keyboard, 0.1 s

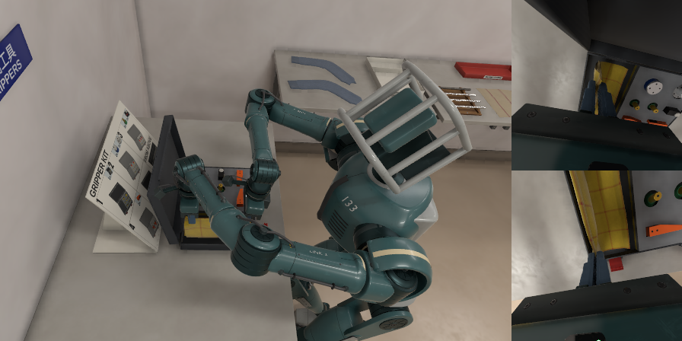R 47 874 657, -17 99 0, -3 0 100, 2. L -109 873 649, 0 100 0, -3 0 100, 7. Base. Camera 999, 6 71 70, 100 -9 0

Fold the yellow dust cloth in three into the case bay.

R> d1 f2 s2 x2 L> f2 s2 x1
